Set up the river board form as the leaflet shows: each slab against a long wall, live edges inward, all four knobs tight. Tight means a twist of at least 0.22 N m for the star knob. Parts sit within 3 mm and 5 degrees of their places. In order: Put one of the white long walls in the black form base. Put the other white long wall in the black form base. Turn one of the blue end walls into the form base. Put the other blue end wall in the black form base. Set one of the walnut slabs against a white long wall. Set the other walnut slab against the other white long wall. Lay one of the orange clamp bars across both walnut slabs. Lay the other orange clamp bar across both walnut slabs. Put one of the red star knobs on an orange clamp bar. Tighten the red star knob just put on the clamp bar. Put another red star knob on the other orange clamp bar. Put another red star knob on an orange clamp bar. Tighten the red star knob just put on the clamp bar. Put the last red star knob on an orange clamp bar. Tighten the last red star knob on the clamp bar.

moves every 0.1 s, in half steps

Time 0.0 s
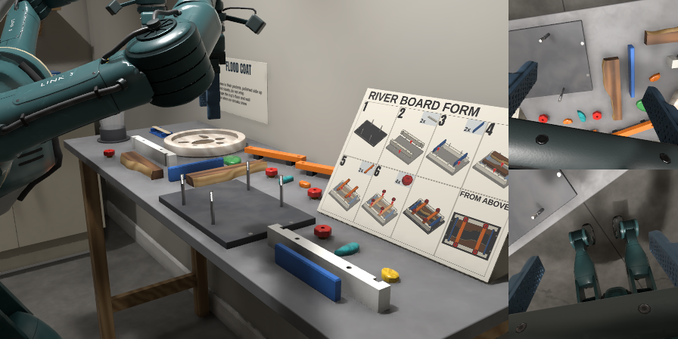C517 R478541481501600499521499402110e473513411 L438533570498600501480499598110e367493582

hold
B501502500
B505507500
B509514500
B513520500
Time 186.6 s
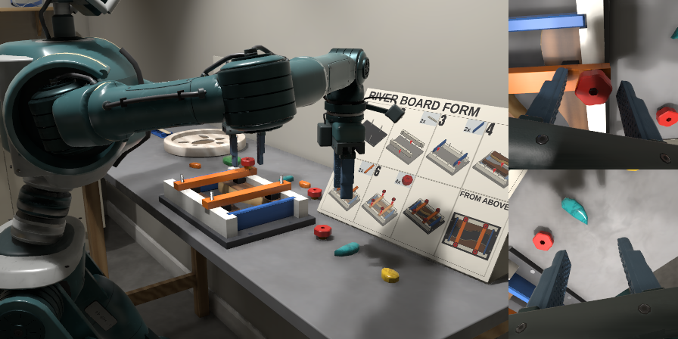C517 R536579479501600499505499400050e498523414 L492590569500600503594499533052e446562620

L500500500500440500500
L500502500500440500500
L500502500500440500500
L502500499500440500500
L502498499500438500500
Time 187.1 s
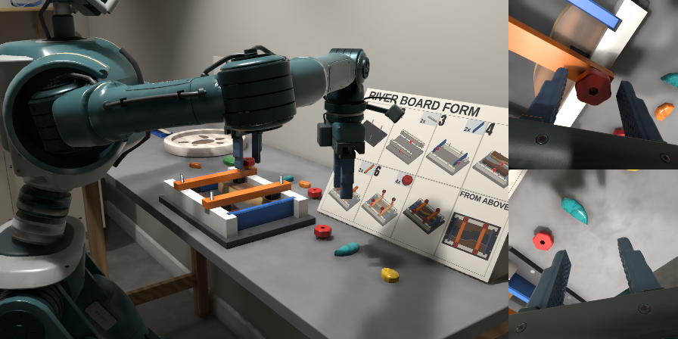C517 R536579479501600499505499400050e498523414 L491590568498600502561499579052e446564619

L500500500500438500500
L500500500500454500500
L500500500500478500500
hold
hold
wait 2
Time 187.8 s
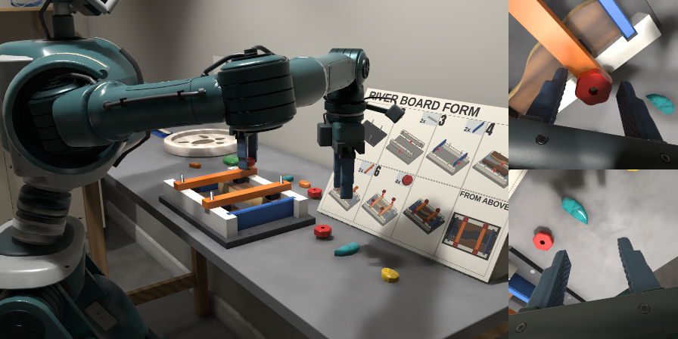C517 R536579479501600499505499400050e498523414 L491590568498600502537499593052e446565619

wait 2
L498500501500500500494
hold
L500500500
L500500500500500500494
hold
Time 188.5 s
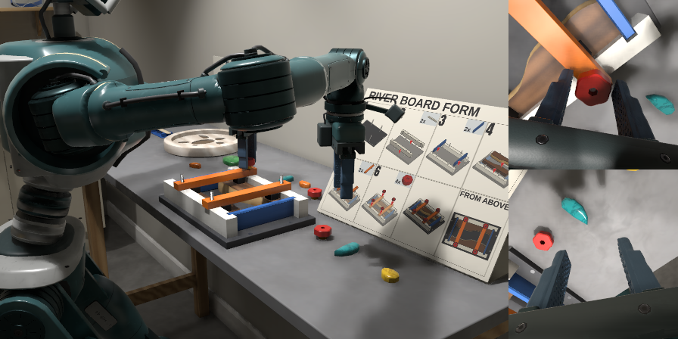C517 R536579479501600499505499400050e498523414 L490590568498600502537499593040e446565619

L500500500500500500494
hold
L500500500500500500494
hold
hold
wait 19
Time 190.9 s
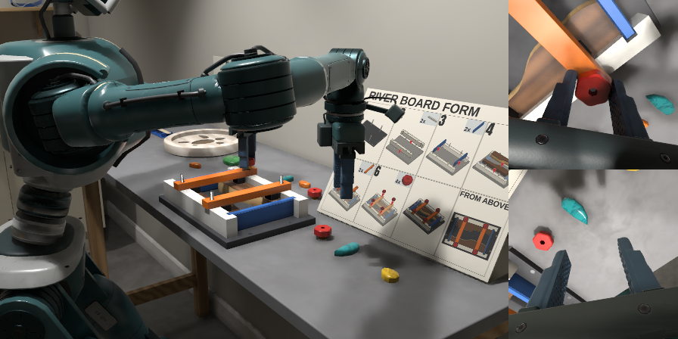C517 R536579479501600499505499400050e498523414 L490590568498600502537499593034e446565619

L500500500500518500500
L500500500500550500500
L500500500500572500500
L502500499500578500500
L502500499500578500500
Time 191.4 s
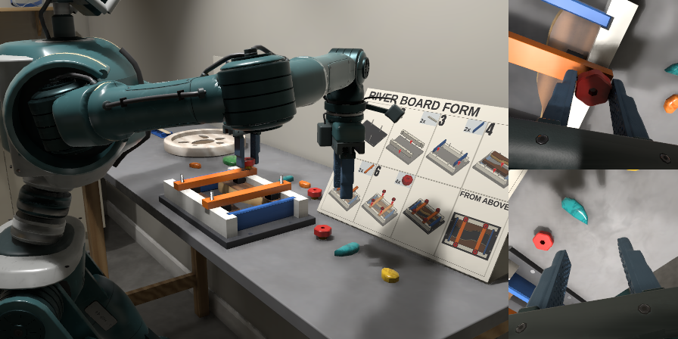C517 R536579479501600499505499400050e498523414 L491590569499600503575499566034e446563620

L500500500500578500500
L500500500500578500500
L500500500500578500500
L500500500500578500500
L502500499500580500500
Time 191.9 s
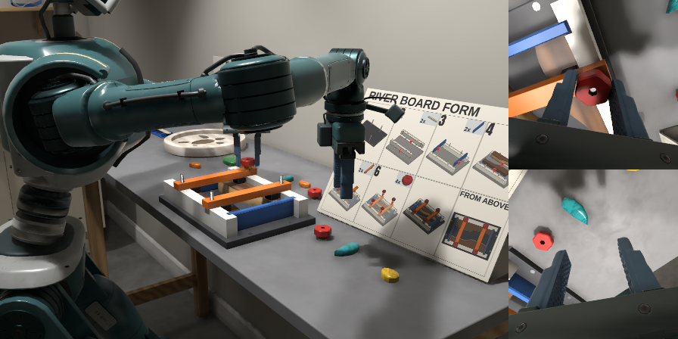C517 R536579479501600499505499400050e498523414 L492590569501600503600499497034e446561621

L500500500500578500500
L500500500500578500500
L500500500500578500500
L500500500500578500500
L500500500500578500500
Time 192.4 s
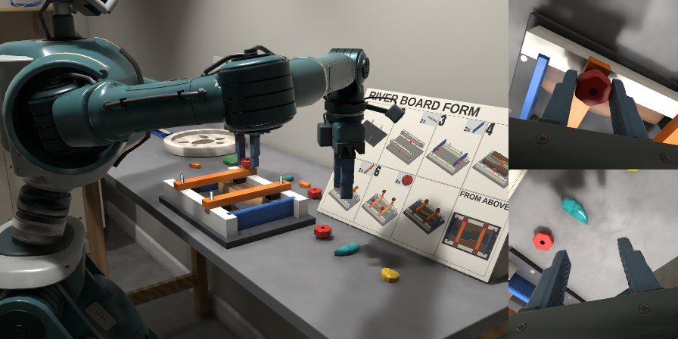C517 R536579479501600499505499400050e498523414 L494590568503600501566499425034e446559622

L500500500501578502500
L500500500501580502500
L500500500500578500500
L500500500500578500500
L500500500500578500500
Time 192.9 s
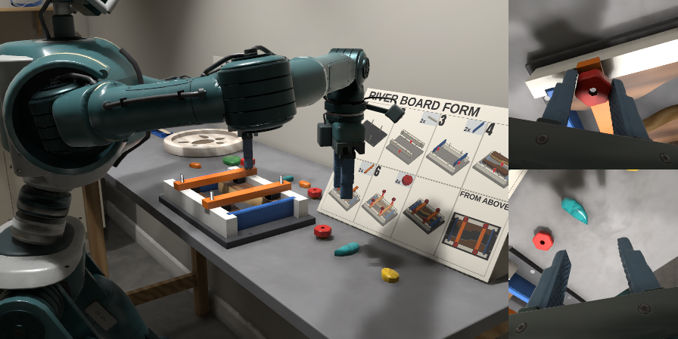C517 R536579479501600499505499400050e498523414 L494590566502600499505499400034e446557622

L500500500500578500500
L500500500500562500500
L500500500500530500500
hold
hold
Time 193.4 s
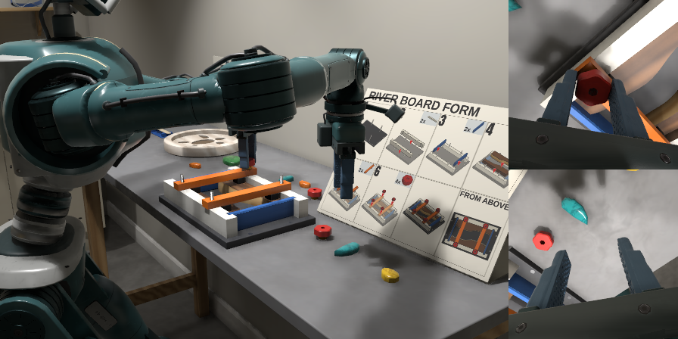C517 R536579479501600499505499400050e498523414 L493590566502600498463499407034e445556623

L500500500500500500518
hold
hold
hold
hold
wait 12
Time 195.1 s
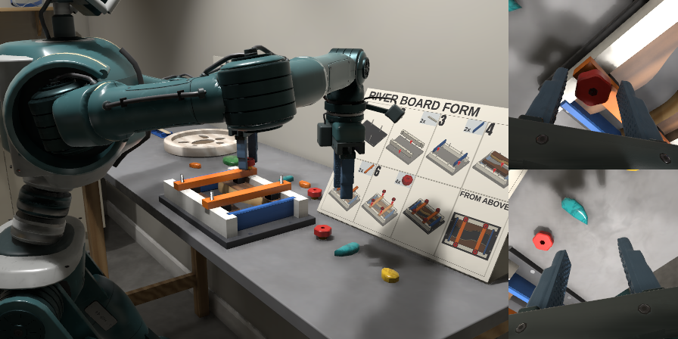C517 R536579479501600499505499400050e498523414 L493590566502600498463499407052e445556623

L500500500500486500500
L500500500500462500500
L500500500500444500500
L500500500500440500500
L500500500500440500500
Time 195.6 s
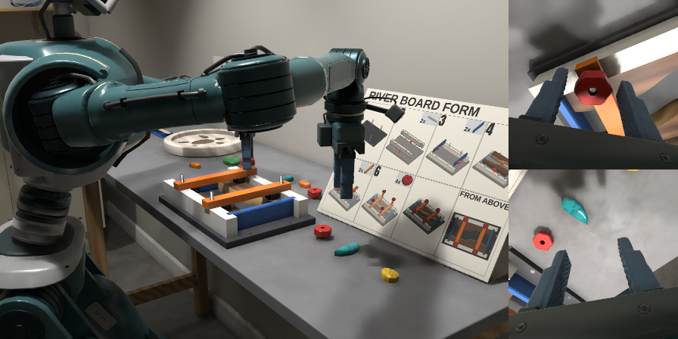C517 R536579479501600499505499400050e498523414 L494590566502600499493499400052e446557622

L500500500500440500500
L498500501500438500500
L498500501502438499500
L500500500502440499500
L500500500500440500500
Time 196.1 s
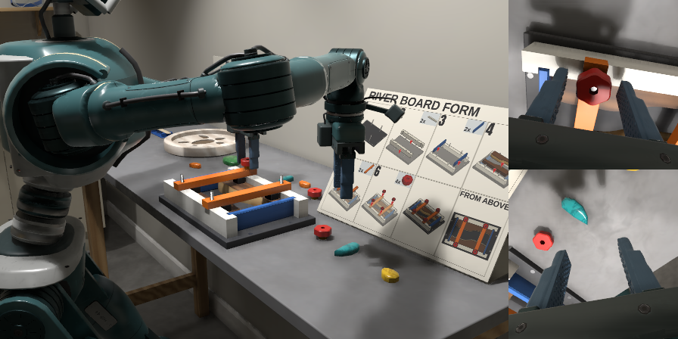C517 R536579479501600499505499400050e498523414 L493590567503600502554500416052e446559622

L500500500500440500500
L500500500500440500500
L500500500500440500500
L501500502500440500500
L501500502500440500500
